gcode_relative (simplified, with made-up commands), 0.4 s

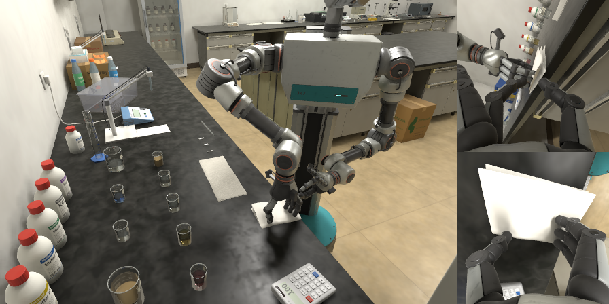R 569 -118 26, 0 0 -100, -70 71 1, 73, tips 0 -46 145, 23 44 146, 0 44 146, -23 45 146. L 435 -49 28, 70 -72 0, -21 -20 -96, 19, tips 0 19 145, 23 -103 129, 0 -17 147, -23 -103 129. Base. Camera 1310 -126 706, -84 -20 -51, -22 97 -1

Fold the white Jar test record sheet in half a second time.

T1 G91 G1 X-0.4 Y-0.2 Z21.4 A0.0 B0.0 C0.0 S73.8
T2 G91 G1 X0.0 Y0.0 Z0.0 A0.0 B0.0 C0.0 S18.5
